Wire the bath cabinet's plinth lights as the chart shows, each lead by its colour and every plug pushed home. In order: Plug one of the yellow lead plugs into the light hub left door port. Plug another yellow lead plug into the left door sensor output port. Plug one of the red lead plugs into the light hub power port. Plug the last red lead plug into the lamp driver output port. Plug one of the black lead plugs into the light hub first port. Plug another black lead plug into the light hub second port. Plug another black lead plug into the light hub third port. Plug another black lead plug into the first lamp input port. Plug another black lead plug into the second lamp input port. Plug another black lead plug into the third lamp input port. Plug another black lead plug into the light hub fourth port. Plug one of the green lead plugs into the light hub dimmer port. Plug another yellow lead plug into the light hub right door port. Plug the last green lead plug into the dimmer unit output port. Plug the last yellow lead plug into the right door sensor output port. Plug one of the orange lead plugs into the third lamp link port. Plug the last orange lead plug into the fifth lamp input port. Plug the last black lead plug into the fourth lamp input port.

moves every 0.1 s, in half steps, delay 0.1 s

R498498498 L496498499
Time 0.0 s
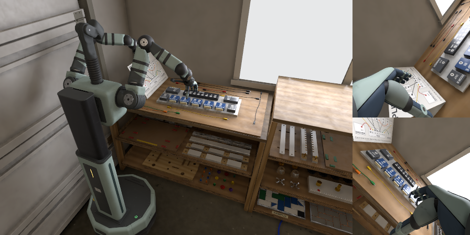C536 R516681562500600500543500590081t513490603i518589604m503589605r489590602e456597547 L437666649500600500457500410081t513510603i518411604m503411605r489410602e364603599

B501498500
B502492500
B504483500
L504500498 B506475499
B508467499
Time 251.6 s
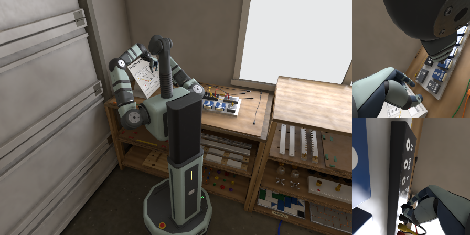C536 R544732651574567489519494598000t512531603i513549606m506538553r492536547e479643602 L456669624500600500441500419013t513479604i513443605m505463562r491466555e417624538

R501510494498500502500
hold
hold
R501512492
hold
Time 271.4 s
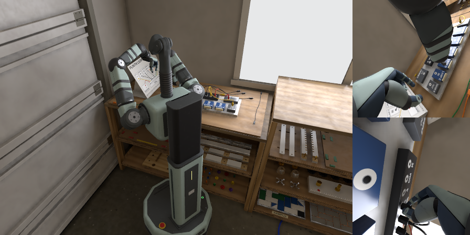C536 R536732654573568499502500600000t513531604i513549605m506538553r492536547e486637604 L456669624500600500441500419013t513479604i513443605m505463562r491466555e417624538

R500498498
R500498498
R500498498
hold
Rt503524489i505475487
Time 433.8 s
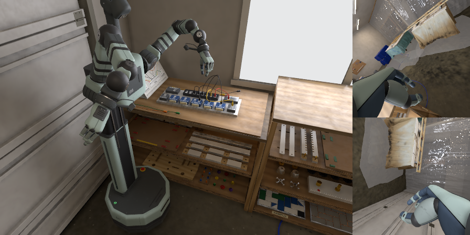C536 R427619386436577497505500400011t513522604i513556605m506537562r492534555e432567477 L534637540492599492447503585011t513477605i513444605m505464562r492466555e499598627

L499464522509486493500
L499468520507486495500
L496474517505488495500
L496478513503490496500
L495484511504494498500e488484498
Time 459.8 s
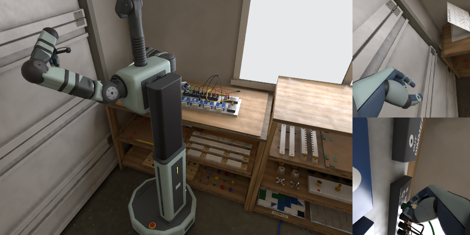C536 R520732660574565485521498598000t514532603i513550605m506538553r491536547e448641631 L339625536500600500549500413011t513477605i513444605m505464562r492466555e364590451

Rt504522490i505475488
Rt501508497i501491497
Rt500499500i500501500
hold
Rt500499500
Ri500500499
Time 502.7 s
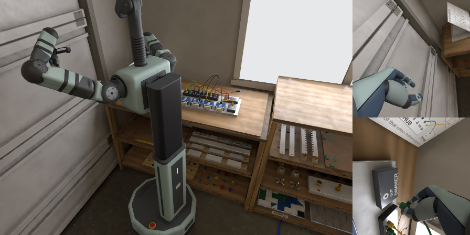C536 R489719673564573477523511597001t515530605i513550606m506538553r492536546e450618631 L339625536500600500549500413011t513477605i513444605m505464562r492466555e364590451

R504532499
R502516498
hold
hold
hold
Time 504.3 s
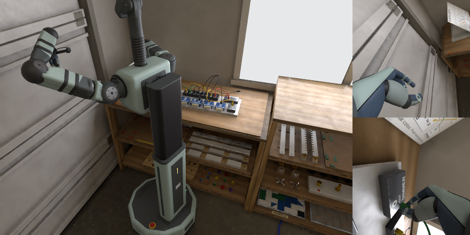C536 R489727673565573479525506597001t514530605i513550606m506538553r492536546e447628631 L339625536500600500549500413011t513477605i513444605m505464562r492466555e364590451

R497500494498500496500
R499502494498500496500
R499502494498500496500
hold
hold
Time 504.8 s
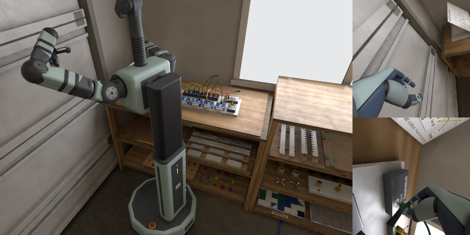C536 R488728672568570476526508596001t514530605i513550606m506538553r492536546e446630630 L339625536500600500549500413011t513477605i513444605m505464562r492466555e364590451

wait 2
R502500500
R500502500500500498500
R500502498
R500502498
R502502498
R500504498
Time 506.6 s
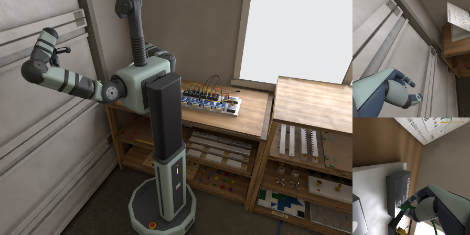C536 R487730672569569476526507596000t509532604i514549606m506538553r492536546e445632630 L339626536500600500549500413011t513477605i513444605m505464562r492466555e364590451

Rt505510497i501488496
hold
hold
hold
hold
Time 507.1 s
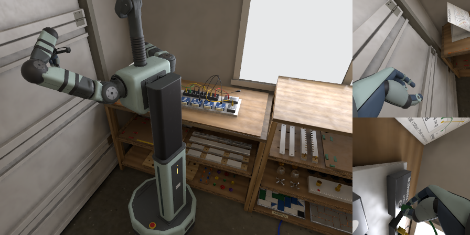C536 R487730672569569476526507596000t510530605i513549606m506538553r492536546e445632630 L339625536500600500549500413011t513477605i513444605m505464562r492466555e364590451

R500494500
R500492502
R502490502
R502490502t502511497
hold
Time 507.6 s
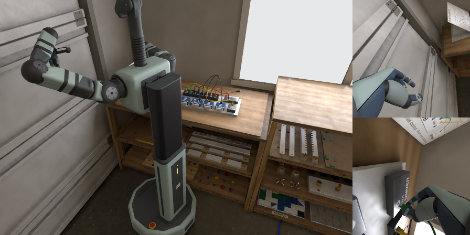C536 R487729672568569476526507596001t510530605i513550606m506538553r492536546e445631630 L339625536500600500549500413011t513477605i513444605m505464562r492466555e364590451

hold
hold
hold
R502498500503500506500
R502498500505500511500
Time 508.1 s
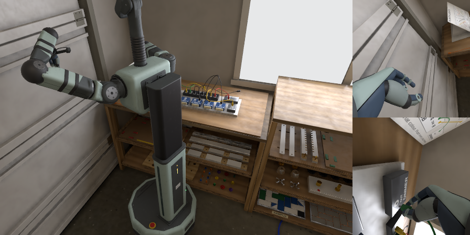C536 R487728673568569477526507596001t510530605i513549606m506538553r492536546e445631630 L339625536500600500549500413011t513477605i513444605m505464562r492466555e364590451

R504500499508500513500
R504502498508500513500
R504500498508500513500t501512496
R502500500508500513500
hold
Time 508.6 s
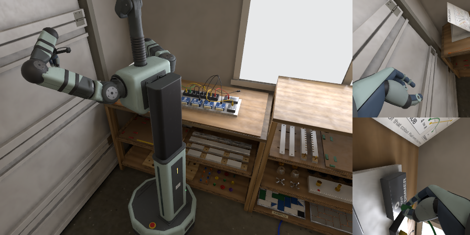C536 R487728673559578482525504597001t509530605i513549606m506538553r492536546e449626632 L339625536500600500549500413011t513477605i513444605m505464562r492466555e364590451

R502498498502500504500
hold
hold
R502502500
R500504500
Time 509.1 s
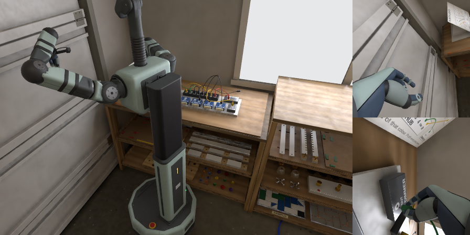C536 R487729673557580483525503597000t508531605i513549606m506538553r492536546e450625632 L339625536500600500549500413011t513477605i513444605m505464562r492466555e364590451

hold
Rt504511497
hold
hold
hold
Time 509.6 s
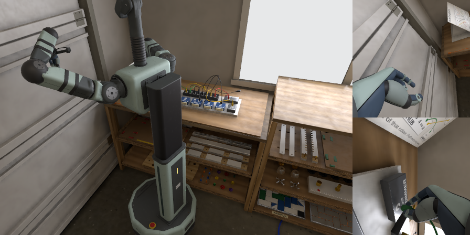C536 R487729673557580483525503597000t508531605i513549606m506538553r492536546e450626632 L339625536500600500549500413011t513477605i513444605m505464562r492466555e364590451

hold
R502500498
R502502498
hold
R502502498
R502504498
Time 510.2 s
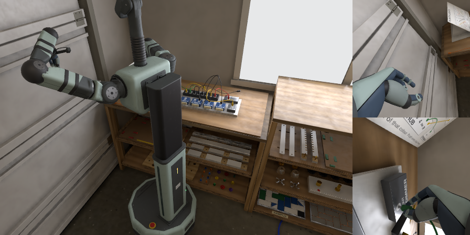C536 R487730673557580483525503597000t508530605i513549606m506538553r492536546e450626632 L339625536500600500549500413011t513477605i513444605m505464562r492466555e364590451

R502504498
hold
Rt504513496i502486495
Rt505515495i503484494
Rt505517494i503482493
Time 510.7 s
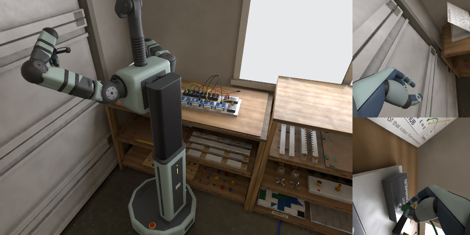C536 R487730673557580483525503597000t508531605i513549606m506538553r492536546e450627632 L339625536500600500549500413011t513477605i513444605m505464562r492466555e364590451

Rt505522491i504477490
Rt507531484i506469482r500500501
hold
Rt507527487i505472485
Rt509530485i506469482
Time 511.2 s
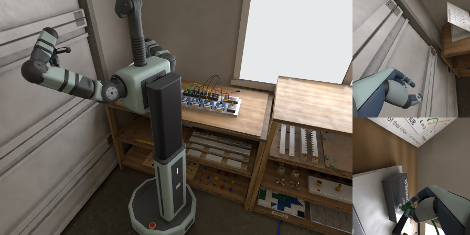C536 R487730673557580483525502597000t507532604i514548606m506538553r492536547e450627632 L339625536500600500549500413011t513477605i513444605m505464562r492466555e364590451

R503502494t510532483i507467480r500500499
R503502492
R503504490
hold
R503506492
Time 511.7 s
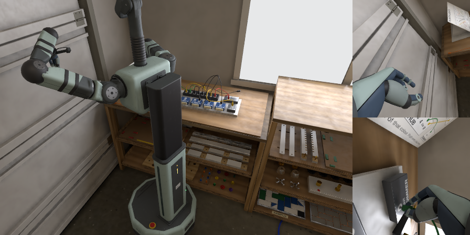C536 R487731673557580484525502597000t506532604i513548606m506538553r492536546e450627632 L339625536500600500549500413011t513477605i513444605m505464562r492466555e364590451

R503508492
hold
hold
R505502493t510530485i506469483
R507500495t509523490i505475488
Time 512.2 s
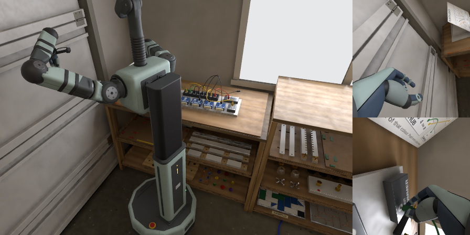C536 R487731673557580484525502597000t506532604i513548606m506538553r492536546e450628632 L339626536500600500549500413011t513477605i513444605m505464562r492466555e364590451

R507496495t508519493i503480491
R507494495t508515495i503483493
Rt507513496i502485495
Rt505511496i499487495
Rt503510497i497489496
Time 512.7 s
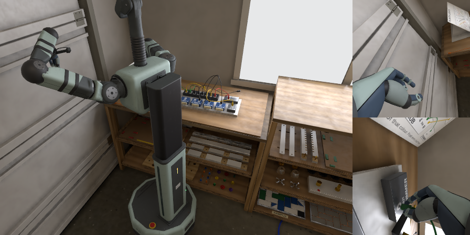C536 R488730673557580483525502597000t510531604i517549607m506538553r492536546e450627632 L339625536500600500549500413011t513477605i513444605m505464562r492466555e364590451

Rt503509497i499489496r500500501
Rt503507498i500492497m500500501
Rm500500502r500499502
Rt502507498m500499503r500499503
Ri501492498m500499503
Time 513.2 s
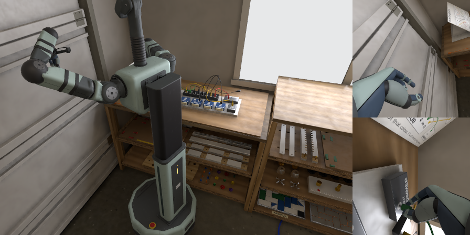C536 R488730672557580483525503597001t510530605i514549606m506537554r492535548e450627632 L339625536500600500549500413011t513477605i513444605m505464562r492466555e364590451

Rt501508498
hold
Rt501510497i501491497
Rt501514496i502486495m500501499
Rt501515495i502485494m500501498r500500498
hold
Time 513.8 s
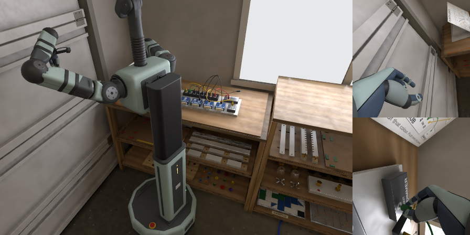C536 R488730673557580483525503597001t509530605i514549606m506537556r492535550e450627632 L339625536500600500549500413011t513477605i513444605m505464562r492466555e364590451

Rt501515495m500500498
R502500498m500500498r500501499
R501502496r500501499
R501504494
R501506494
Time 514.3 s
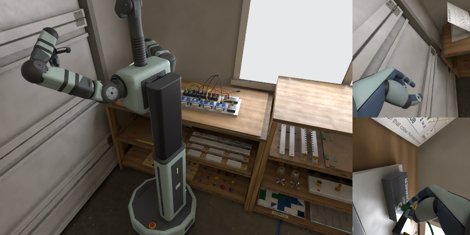C536 R488730673557580483525502597000t508530605i513549606m506538553r492536548e450627632 L339625536500600500549500413011t513477605i513444605m505464562r492466555e364590451

R501506494t502517494i503482493
R499508494t503519493i504479491
Rt503521492i504477490
R501506494t504523491i505474488
Rt505525489i505472486
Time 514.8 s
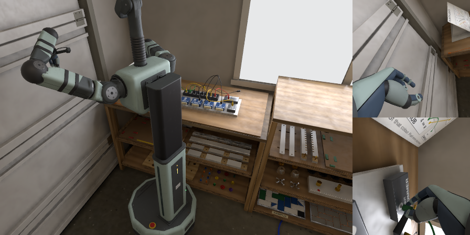C536 R488731672558580484525502597000t506532604i514549606m506538553r492536547e450628632 L339626536500600500549500413011t513477605i513444605m505464562r492466555e364590451

Rt505525489i505471485
Rt507529486i506467482
Rt508533482i507464477
Rt508533481i507463476
R503506492
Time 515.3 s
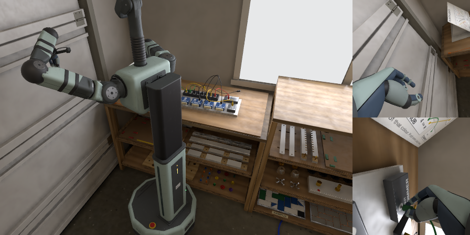C536 R488731673557580484525502597000t505533604i514549606m506538553r492536547e450628632 L339626536500600500549500413011t513477605i513444605m505464562r492466555e364590451

R505506489
R504506487
R502508488
R502510486
hold
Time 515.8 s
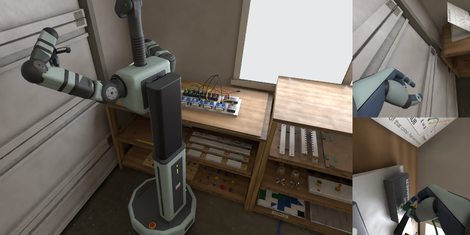C536 R487731673557580484525501597000t504534603i514549606m506538553r492536547e449628632 L339625536500600500549500413011t513477605i513444605m505464562r492466555e364590450

Rt511530484
Rt514531482i507463477
hold
hold
R504506487t512526488i505468483
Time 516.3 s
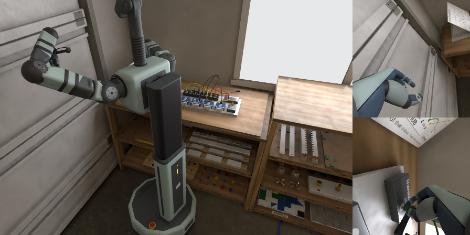C536 R487732672558580485525501597000t503535603i514550606m506538553r492536547e449628632 L339625536500600500549500413011t513477605i513444605m505464562r492466555e364590450

R505502489t511519493i504475489r500500499
R505500493t510515495i503479491
R507500495t509512496i502482493
R505500495t508511497i502484495
Rt507511497i502487496
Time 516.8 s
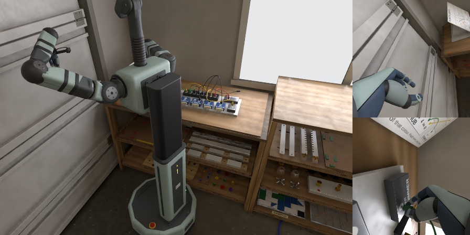C536 R487731672557580484525502597000t506532604i513550606m506538553r492536546e450628632 L339625536500600500549500413011t513477605i513444605m505464562r492466555e364590450

Rt506510497i502488496r500500501
Rt506509498i502489497
Rt505509498m500500501
Rt504509498i501490497m500500502r500499502
Rt504509498i501491497
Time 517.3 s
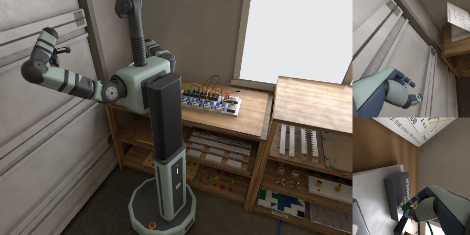C536 R488731672557580483525502597001t508530605i513550607m506537553r492536547e450628632 L339625536500600500549500413011t513477605i513444605m505464562r492466555e364590451

Rm500500502
Rt503506498i501493498
Rt501502500i500498500m500500499
Rt500499500i500501500m500500499r500500499
hold
Rt500499500
Rt500499500i500501500
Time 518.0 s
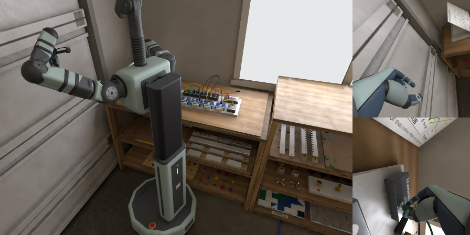C536 R488731672557580483525503597003t508529605i513552607m506537554r492535548e450628632 L339625536500600500549500413011t513477605i513444605m505464562r492466555e364590451

Rt500497500i500503500
Rt501495500i499505499m500500502r500500502
Rt503495499m500499504r500499505
Ri500502499m500500504
Rt503499500m499501503r500499504
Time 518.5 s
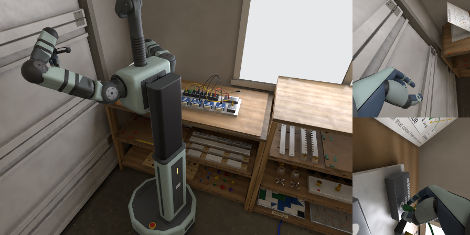C536 R488731672557580483525503597010t510524605i512556606m506537557r492535551e450628632 L339625536500600500549500413011t513477605i513444605m505464562r492466555e364590451

Rt502500500i500499500m499501503r500499503
R502498500500500498500i500499500
R502496500499500492500
R502494502498500484500m500500501r500500501
R500494502498500482500
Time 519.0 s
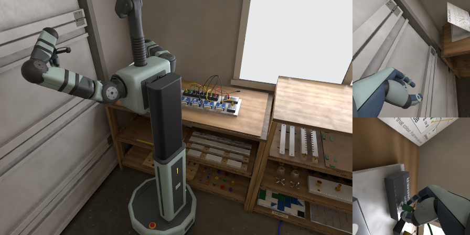C536 R488731672561578482525502597010t512524605i513556606m505538561r492533555e449629632 L339625536500600500549500413011t513477605i513444605m505464562r492466555e364590451

R500496500498500482500
R502496502497500480500m500499501
R502496502498500482500
R502498500499500490500
Rm500500501
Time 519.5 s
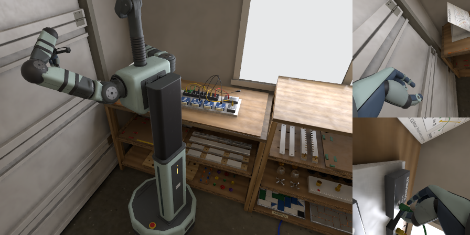C536 R488730673573566481525501597010t512524604i513555606m505537562r492533555e443636628 L339625536500600500549500413011t513477605i513444605m505464562r492466555e364590451

hold
hold
R502498498t500503500i500496500
R501500496t500505500i500494500
Ri500494500
Rt500505500i501494500
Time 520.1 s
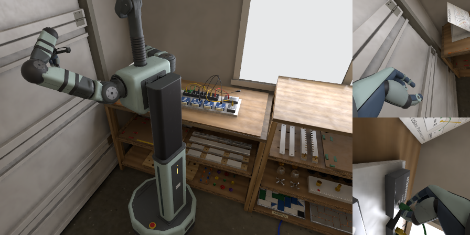C536 R488730672573566480525501597005t512527605i513551606m505537562r492533555e443636628 L339625536500600500549500413011t513477605i513444605m505464562r492466555e364590451

Rt501500500i501493500
Rt501504499i501495498
Rt501508497i501491496m500500498r500501498
Rt501512496i502490495m500500497r500500497
hold
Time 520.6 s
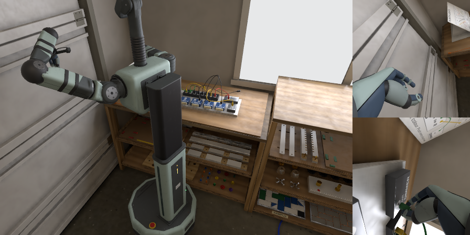C536 R488730672573566481525501597002t513528605i513548605m505537562r492534554e443636628 L339625536500600500549500413011t513477605i513444605m505464562r492466555e364590451

Rt501511497m500500497r500500498
Rr500500498
Rm500500497r500500498
Rt501514495i502486495r500500498
Rt502523490i504477489m500500497r500500498
Rt504532484i506469482
Rm500500498r500501498
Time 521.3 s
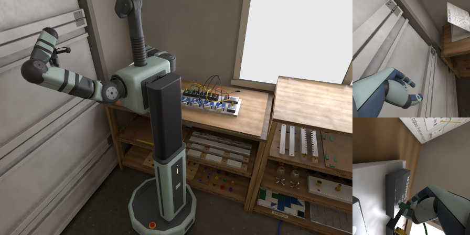C536 R488730672573566481525501597001t513529604i514548605m505537556r492534550e443636628 L339625536500600500549500413011t513477605i513444605m505464562r492466555e364590451

Rm500500498
R501500496
R501502496m500501498r500501499
R501506496
R501506496500500500500
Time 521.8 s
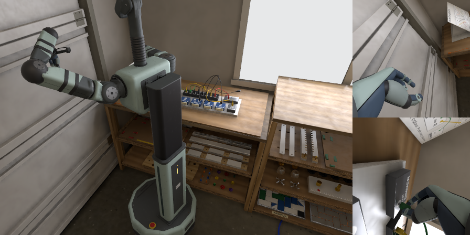C536 R488730672573566481525500597000t512530604i514548605m505537554r492535548e442636628 L339625536500600500549500413011t513477605i513444605m505464562r492466555e364590451

R501508494
R501510494
hold
hold
R499508496
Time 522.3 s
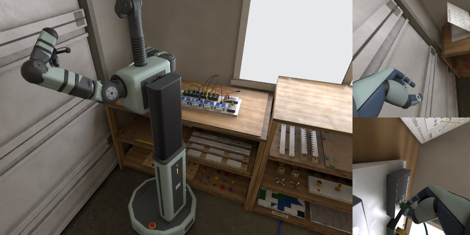C536 R488730672573565481525499597000t511530604i513548605m505538553r492536547e442637628 L339626536500600500549500413011t513477605i513444605m505464562r492466555e364590451

R496510497
hold
R499510494
R499512494
R499514494
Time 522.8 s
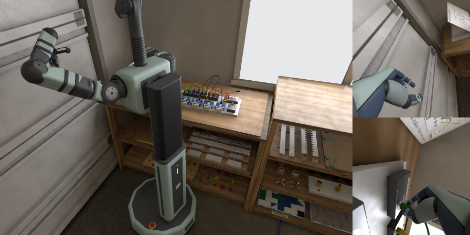C536 R488731672573565481525499597000t511530604i513548605m505538553r492536547e442638628 L339626536500600500549500413011t513477605i513444605m505464562r492466555e364590451

R501514494
hold
hold
Rt507529484i507468481r500501499
R499508494
R499510494
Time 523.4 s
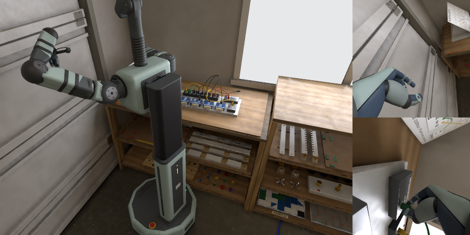C536 R488732672573565481525499597000t512531604i513549606m505538553r492536547e442639628 L339625536500600500549500413011t513477605i513444605m505464562r492466555e364590451

R497512494
hold
hold
R498506496
R500502498
R502498500
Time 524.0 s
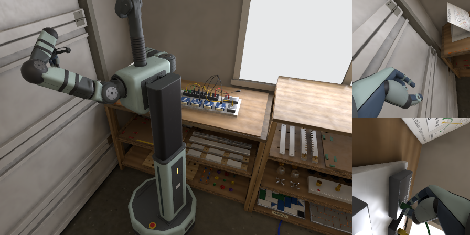C536 R488732672573565481525499597000t511531603i513549606m505538553r492537547e442639628 L339625536500600500549500413011t513477605i513444605m505464562r492466555e364590451

R502494500
hold
hold
hold
hold
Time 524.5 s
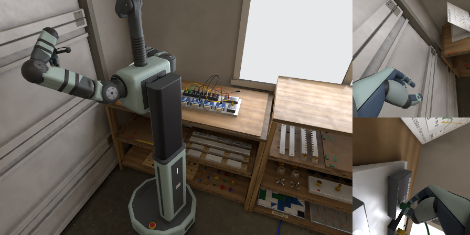C536 R488731672573566481525500597000t513531604i513549606m505538553r492537547e442637628 L339625536500600500549500413011t513477605i513444605m505464562r492466555e364590451

Rt504523490i505474487
Rt501508498i501491497
Rt500499500i500501500
hold
Ri500501500
Rt500500499
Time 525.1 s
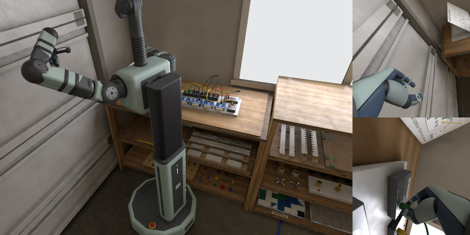C536 R488731672573566481525500597004t513528604i513551606m505538553r492537547e442637628 L339625536500600500549500413011t513477605i513444605m505464562r492466555e364590451

R502498500t500498499i500502499
Rt500494500i499506499m500499502r500499502
Rt500493500m500499503r500498505
Rt500496501m500499506r500498506
Ri500501500m500500504r500498505
Rm500500502r500499504
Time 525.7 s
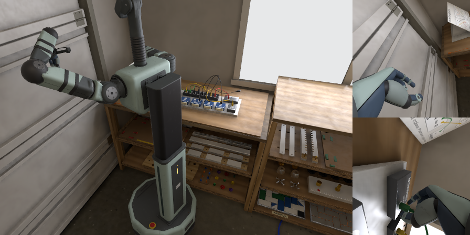C536 R488731672573566481525500597013t513522604i512557605m505537557r492534552e442637628 L339625536500600500549500413011t513477605i513444605m505464562r492466555e364590451

R500498498m500500502
R494490499i500499500r500500502
R486480502m500500502
R476468505m500500502
R470460506m500500502
